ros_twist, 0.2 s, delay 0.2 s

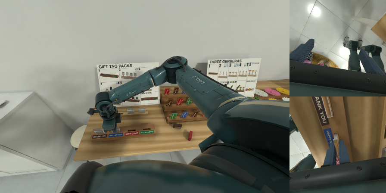R 411 -25 63, 1 0 -100, 92 -38 1, 8. L 352 378 213, 0 0 -100, 0 -100 0, 110. Base. Head -28 42. Camera 103 -39 536, 65 -35 -67, -47 -88 0

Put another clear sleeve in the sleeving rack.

right_twist: {linear: {x: 0.000, y: 0.000, z: -0.005}, angular: {x: 0.00, y: 0.00, z: 0.00}}
right_gripper: {position: 0.000}
left_twist: {linear: {x: 0.000, y: 0.000, z: 0.000}, angular: {x: 0.00, y: 0.00, z: 0.00}}
left_gripper: {position: 0.110}
cmd_vel: {linear: {x: 0.000, y: 0.000}, angular: {z: 0.00}}
head: {pan: 0.00, tilt: 0.00}
